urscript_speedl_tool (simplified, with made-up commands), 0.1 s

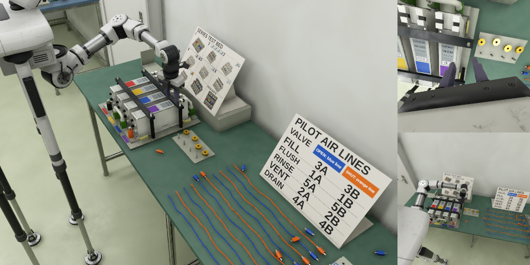R -115 884 1320, -1 99 10, 82 6 -57, 38. Base. Camera 1082, 0 64 77, 100 -1 0

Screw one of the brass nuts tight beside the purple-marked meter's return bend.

speedl(in_tool([-0.013, 0.149, 0.077, 0.03, 0.08, -1.32]), a=5)
rq_move(166)
set_base([0.000, 0.000, 0.00])
